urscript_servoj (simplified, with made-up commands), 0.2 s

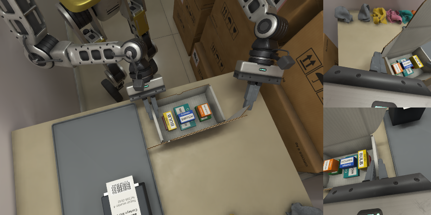R joints 13 17 -40 105 -24 -82 65, 487 -171 57, 70 -31 -64, -40 -92 0, 9. L joints 53 15 -46 55 73 -44 -38, 665 40 132, 52 -64 -57, -78 -63 0, 0. Torso joints 467. Base. Camera 606 -250 642, -20 19 -96, 67 74 1
right: servoj([0.2271, 0.3000, -0.7014, 1.8337, -0.4148, -1.4315, 1.1366])
right: rq_move(233)
left: servoj([0.9276, 0.2543, -0.8067, 0.9634, 1.2804, -0.7659, -0.6667])
left: rq_move(255)
set_torso([0.467])
set_base([0.000, 0.000, 0.0000])

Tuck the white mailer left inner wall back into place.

right: servoj([0.2288, 0.2992, -0.7016, 1.8317, -0.4088, -1.4310, 1.1326])
right: rq_move(235)
left: servoj([0.8709, 0.3207, -0.8735, 1.1812, 1.1790, -0.7498, -0.4602])
set_torso([0.466])
set_base([0.000, 0.000, -0.0005])
